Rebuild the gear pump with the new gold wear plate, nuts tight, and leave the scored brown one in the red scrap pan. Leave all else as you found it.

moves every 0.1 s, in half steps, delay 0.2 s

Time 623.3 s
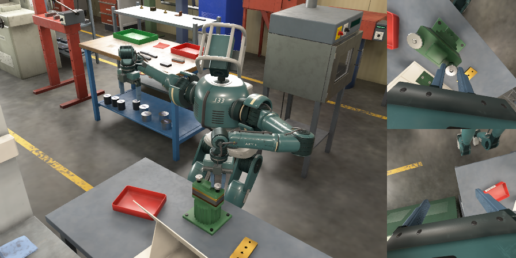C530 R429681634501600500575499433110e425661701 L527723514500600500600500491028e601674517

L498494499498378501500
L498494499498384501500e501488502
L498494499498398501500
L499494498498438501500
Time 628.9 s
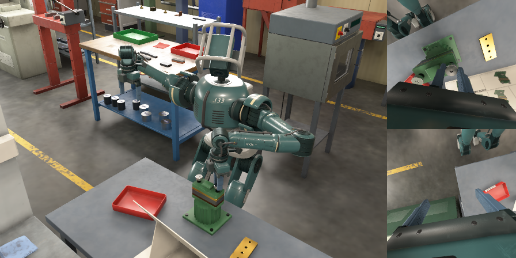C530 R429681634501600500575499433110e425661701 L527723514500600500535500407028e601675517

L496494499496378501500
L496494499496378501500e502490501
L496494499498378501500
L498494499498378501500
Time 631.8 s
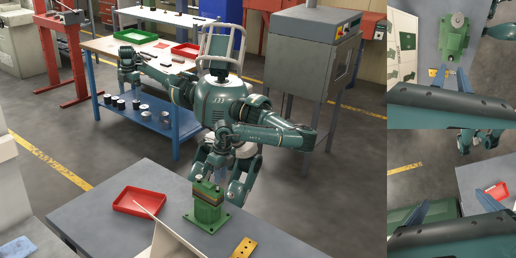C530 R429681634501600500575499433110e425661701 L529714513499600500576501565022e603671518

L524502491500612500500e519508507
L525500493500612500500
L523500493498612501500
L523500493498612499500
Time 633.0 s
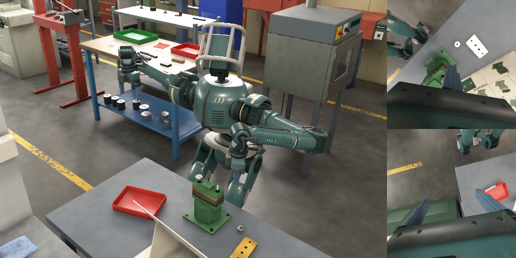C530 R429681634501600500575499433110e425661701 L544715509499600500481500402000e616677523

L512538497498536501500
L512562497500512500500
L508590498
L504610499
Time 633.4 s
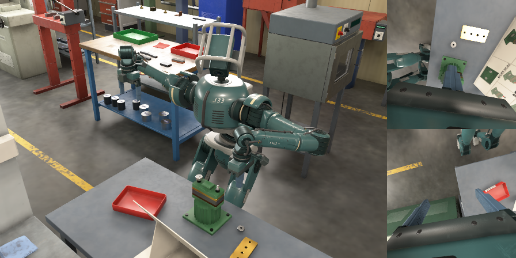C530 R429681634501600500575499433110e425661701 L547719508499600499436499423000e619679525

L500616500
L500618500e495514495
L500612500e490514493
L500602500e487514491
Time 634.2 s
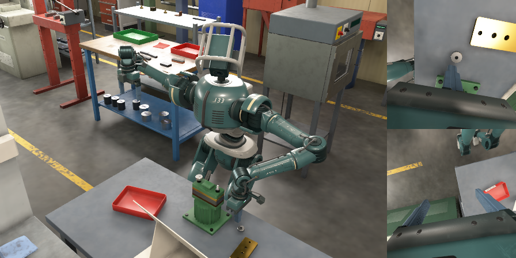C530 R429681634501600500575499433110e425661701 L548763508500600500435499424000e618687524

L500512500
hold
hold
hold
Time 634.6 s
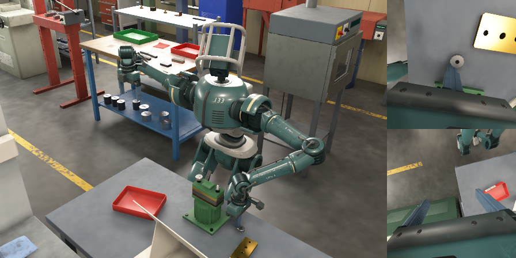C530 R429681634501600500575499433110e425661701 L548769508499600499435499424000e617688524

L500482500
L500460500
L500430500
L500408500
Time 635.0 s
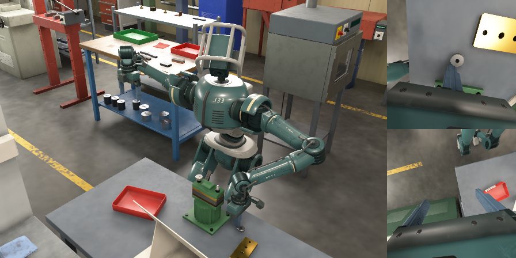C530 R429681634501600500575499433110e425661701 L548766508499600499436499424000e617688524

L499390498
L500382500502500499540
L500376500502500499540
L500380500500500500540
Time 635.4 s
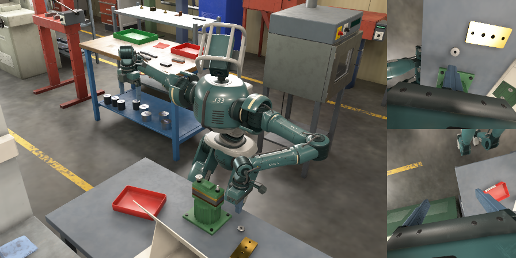C530 R429681634501600500575499433110e425661701 L548746508499600499436499424000e620685526

L495392504e488472495
L490410507499506498500
L478440510499528498500
L466468518501556498500
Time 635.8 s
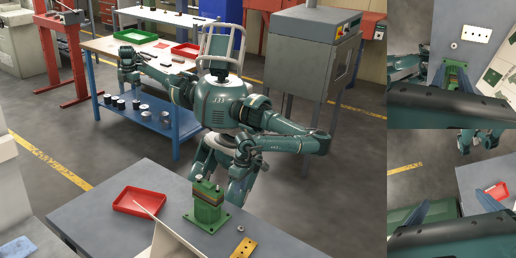C530 R429681634501600500575499433110e425661701 L547722508498600499435498424033e620680526

L449486527500582500500
L436494537500600500500
L427498542500610500500e434480473
L423500543500612500500
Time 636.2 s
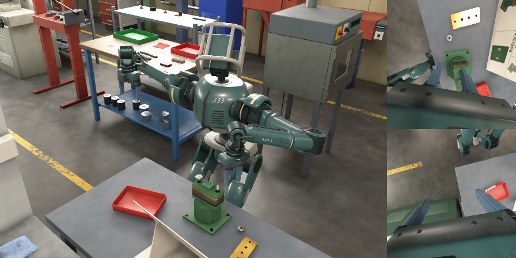C530 R429681634501600500575499433110e425661701 L538715513499600499408499462042e613676522

L425500542500610500500
L425502542500612500500
L430502539500606500500e425490486
L438506536500596500500e433492490
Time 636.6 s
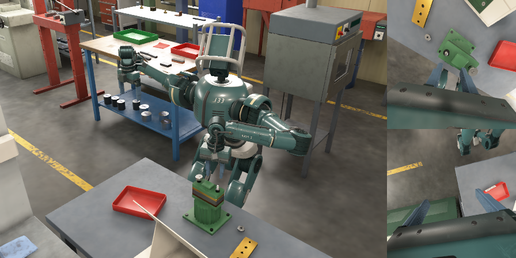C530 R429681634501600500575499433110e425661701 L522715522500600500409500542042e597673516

L454518528501570502500
L469532517501544502500
L485538506501520502500
L494536502500506500460
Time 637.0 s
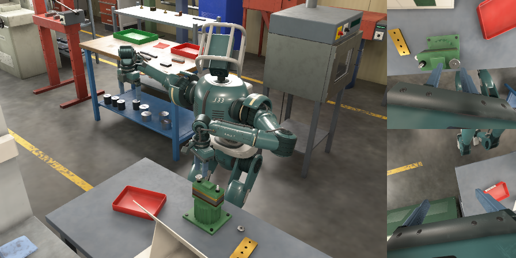C530 R429681634501600500575499433110e425660701 L510718529500600500451500587042e583672513

L500522500500500500460
L501508502500498500463
hold
hold
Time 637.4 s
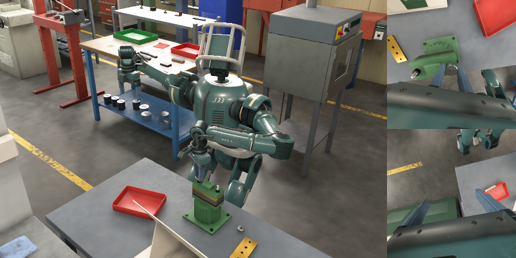C530 R429681634501600500575499433110e425661701 L508723529499600500456500590029e581675513

hold
L500500500500458500500
L500500500500414500500e502490501
L500500500500390500500
L500500500500382500500
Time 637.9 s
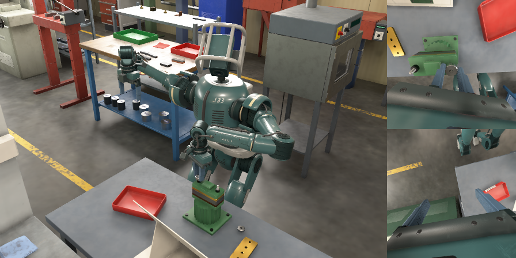C530 R429681634501600500575499433110e425661701 L509723529499600500438500578028e581675513

L500500500500382500500
L501500502500380500500e501488502
L499498502500378500500
L499498502500378500500
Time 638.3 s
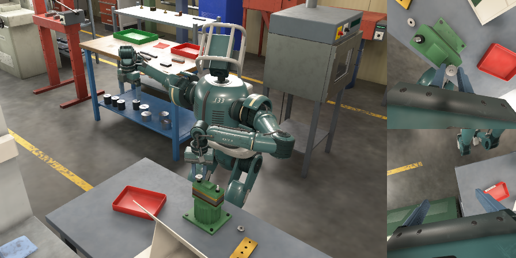C530 R429681634501600500575499433110e425661701 L509723529499600500400499504028e582674513

L498498501501380502500
L496498501501380502500e501488502
L496498501500378500500
L496498501500378500500
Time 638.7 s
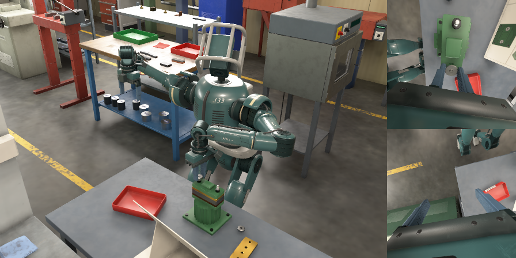C530 R429681634501600500575499433110e425661701 L509723529500600500434500425028e582673513

L496498499501378502500
L496496499499380502500e501490502
L496496499499378502500
L495496497499380502500e501484504
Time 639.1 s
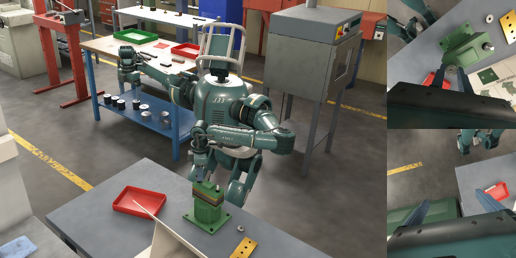C530 R429681634501600500575499433110e425661701 L509723529500600500518500402028e582671514

L495496497499380502500
L497496497498378501500
L497496497498378501500e501488502
L496496495498380501500
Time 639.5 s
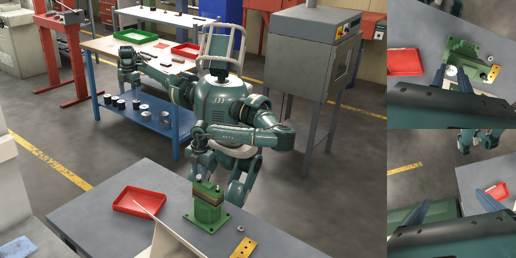C530 R429681634501600500575499433110e425661701 L509723530500600500588501452028e582668514

L498496494498378501500
L498494494498380501500e501484504
L499494496498386501500
L499494496498398501500
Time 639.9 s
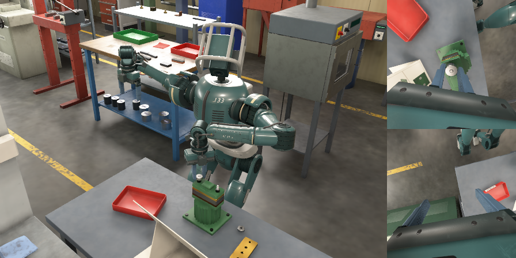C530 R429681634501600500575499433110e425661701 L509723530499600501592501538028e582667514

L501494496498438501500
hold
hold
hold
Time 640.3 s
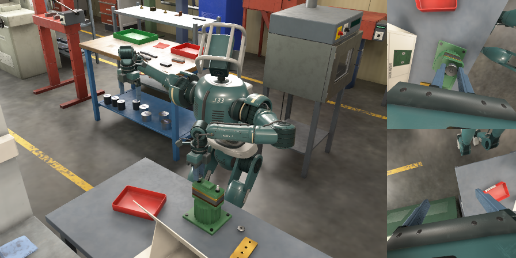C530 R429681634501600500575499433110e425661701 L508723529499600500555500583028e582665515

L501494496498500501514
L501494496498500501509
hold
L500500500
L500502500499524498500
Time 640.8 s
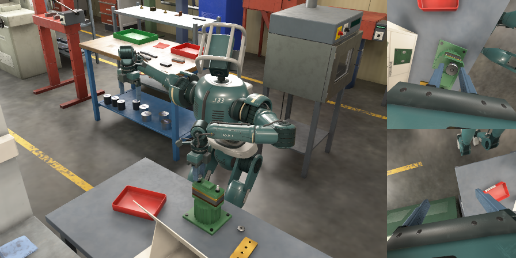C530 R429681634501600500575499433110e425660701 L509722529499600500555501584037e583665515

L500500500499564498500e500498500
L498500501500596500500
L499500502500612500500
L501502502500620500500
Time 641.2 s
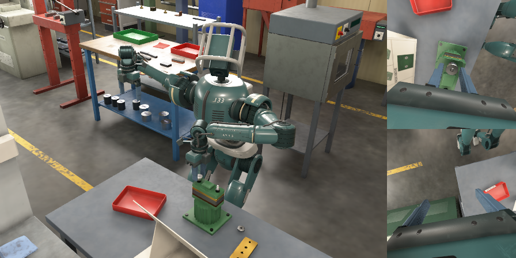C530 R429681634501600500575499433110e425661701 L509723529499600500572501570037e582665515

L500502500500620500500e499508498
L500502500499620498500
L498500501499620498500
L500500500500622500500e498510499
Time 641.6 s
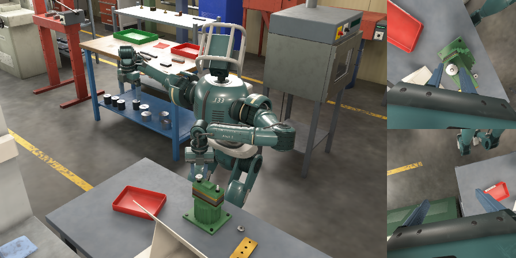C530 R429681634501600500575499433110e425661701 L509723529499600500600501492037e582667514

L500500500500622500500
L500500500500622500500
L500502500500620500500e498508499
R500500500 L500500500500620500500
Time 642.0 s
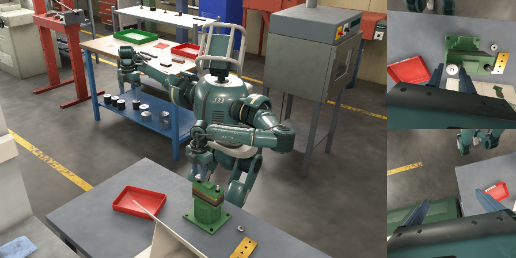C530 R429681634501600500575499433110e425661701 L508723529499600500556500417037e582669514

L501500502498620501500
L500502500499620498500e499506498
L500500500499620498500
L500500500500620500500
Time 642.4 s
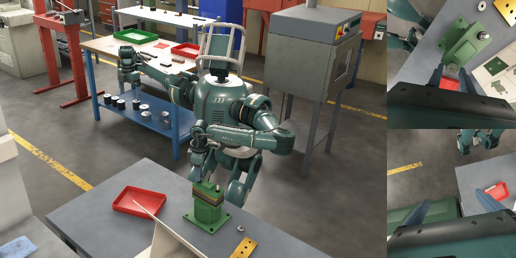C530 R429681634501600500575499433110e425661701 L508723529499600500471499404037e582672513

L500502500500622500500e502504499
L500500500500620500500
L500500500498620501500
L500500500500622500500
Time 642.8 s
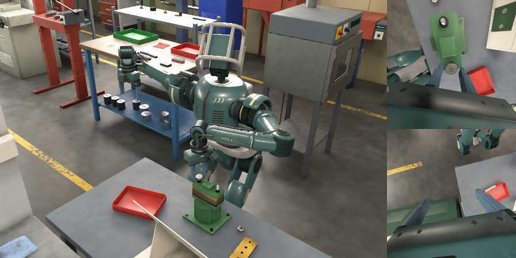C530 R429681634501600500575499433110e425661701 L508723529499600500407499463037e582673513

L500500500500622500500e502502499
L500500500500618500500
L500500500500610500500
L500502500500582500462
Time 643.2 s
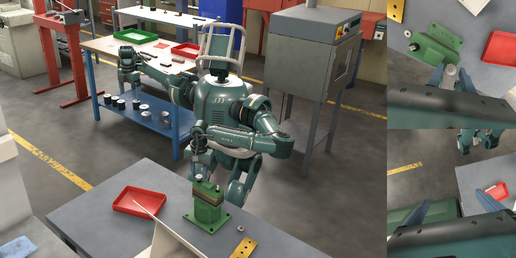C530 R429681634501600500575499433110e425661701 L508723529499600500413499549037e582674513

L500502500500540500500
hold
L499500502500500500500
hold
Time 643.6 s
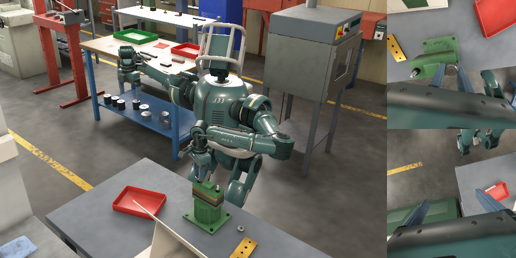C530 R429681634501600500575499433110e425661701 L509723529499600500455500589029e581676513

hold
L499500502500476500500
L499500502500436500500e500494500
L499500502500402500500
L499498502500384500500e501486502
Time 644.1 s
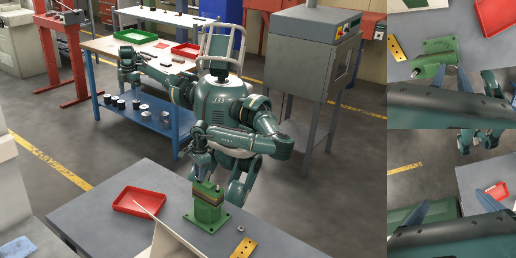C530 R429681634501600500575499433110e425661701 L509723529499600500450500587029e581676513

L499498502500380500500
L499498502500378500500
L497498503501376502500
L497498503501376502500e501488502
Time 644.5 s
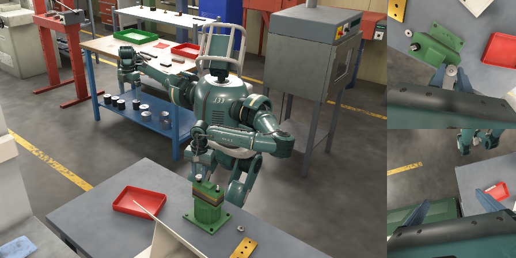C530 R429681634501600500575499433110e425661701 L509723529500600500404500527029e582674513

L497498503501378502500
L497498503501376502500
L497498503501378502500e499490502
L495496504501378502500
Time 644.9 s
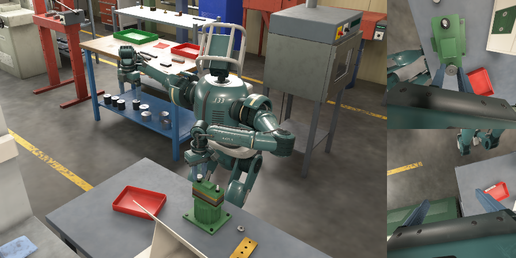C530 R429681634501600500575499433110e425661701 L509723529500600500419500441029e582672513

L494496502499376502500
L494496502499376502500e501486502
L494496502499376502500
L494496502499378502500
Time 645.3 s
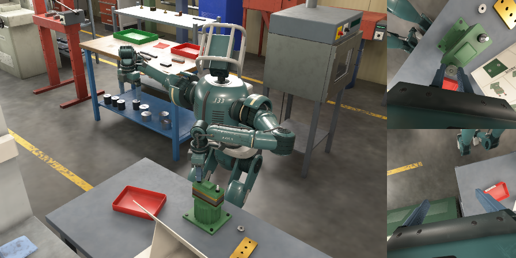C530 R429681634501600500575499433110e425661701 L509723529500600500495500400029e582671514

L496496499499376502500
L496496499499376502500e501484504
L496494499499376502500
L496494499498376501500
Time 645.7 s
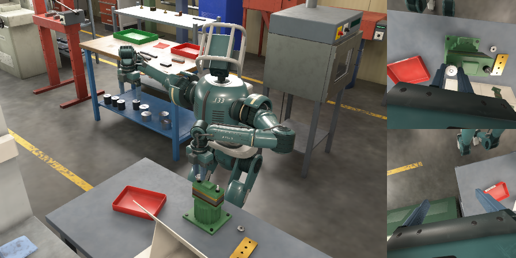C530 R429681634501600500575499433110e425661701 L509723529500600500574500433029e582669514

L496494499498376501500
L498494499498378501500e501484504
L498494499499382502500
L498494499499388502500
